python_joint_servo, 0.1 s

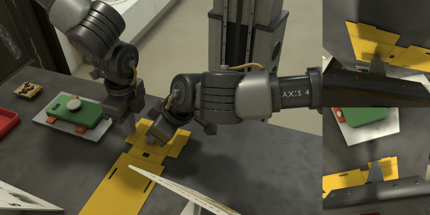R joints 71 2 -120 94 -62 -21 80, 382 -54 27, 0 -2 -100, -98 -19 1, 0. L joints 28 24 -69 99 -45 -37 43, 372 5 18, 11 -54 -83, 98 20 0, 0. Torso joints 864. Base. Camera 723 374 570, -54 -50 -67, -61 79 -10
right.servo_j([1.231, 0.041, -2.096, 1.637, -1.075, -0.375, 1.401])
right.gripper.move(0.000)
left.servo_j([0.487, 0.416, -1.196, 1.733, -0.786, -0.648, 0.744])
left.gripper.move(0.000)
torso.move(0.864)
base.move(0.000, 0.000, 0.000)

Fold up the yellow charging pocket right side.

right.servo_j([1.231, 0.039, -2.096, 1.620, -1.071, -0.363, 1.387])
left.servo_j([0.486, 0.409, -1.201, 1.704, -0.785, -0.634, 0.734])
base.move(-0.021, 0.000, 0.004)
